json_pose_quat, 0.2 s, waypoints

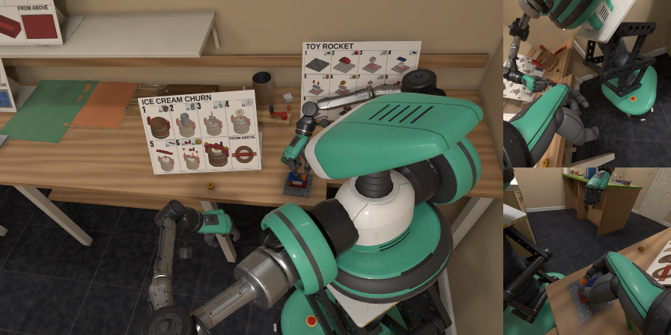R 370 -27 73, -50 2 -87, -1 100 4, 2, tips 17 35 124, 16 60 125, 6 45 62, -10 43 56, -22 42 51. L 275 317 121, 0 0 -100, 26 97 0, 29, tips 15 -16 124, 15 -77 125, 6 -43 74, -10 -40 66, -22 -39 59. Base. Camera -219 371 1076, 57 -21 -79, -49 -86 -12
{"right": {"position": [0.370, -0.027, 0.073], "rotation": [0.258, 0.011, -0.966, -0.015], "gripper": 0.002, "thumb": [0.017, 0.035, 0.124], "index": [0.016, 0.060, 0.125], "middle": [0.006, 0.045, 0.062], "ring": [-0.010, 0.043, 0.056], "little": [-0.022, 0.042, 0.051]}, "left": {"position": [0.275, 0.317, 0.121], "rotation": [0.002, 0.131, 0.991, -0.001], "gripper": 0.029, "thumb": [0.015, -0.016, 0.124], "index": [0.015, -0.077, 0.125], "middle": [0.006, -0.043, 0.074], "ring": [-0.010, -0.040, 0.066], "little": [-0.022, -0.039, 0.059]}, "base": [0.000, 0.000, 0.000]}

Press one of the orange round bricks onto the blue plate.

{"right": {"position": [0.372, -0.026, 0.071], "gripper": 0.000, "thumb": [0.017, 0.053, 0.117], "index": [0.019, 0.040, 0.118], "ring": [-0.011, 0.043, 0.056]}, "left": {"position": [0.275, 0.316, 0.121], "gripper": 0.030, "middle": [0.006, -0.044, 0.073], "little": [-0.021, -0.039, 0.059]}}
